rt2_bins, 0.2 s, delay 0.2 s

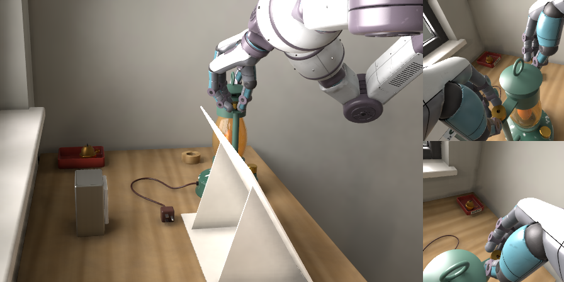R 609 -362 263, 21 18 -96, 66 -75 0, 15, tips 21 41 152, 33 72 153, 9 81 155. L 609 -201 260, -15 -23 -96, -83 56 0, 12, tips 20 -42 152, 34 -80 155, 8 -68 152. Base. Camera 823 1136 598, -11 -95 -30, -99 11 3

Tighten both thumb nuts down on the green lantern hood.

0 126 128 128 128 129 188 215 128 127 128 128 129 128 128 129 128 127 127 128 128 128 177 223 128 129 129 128 127 128 128 127 128 128 128 128
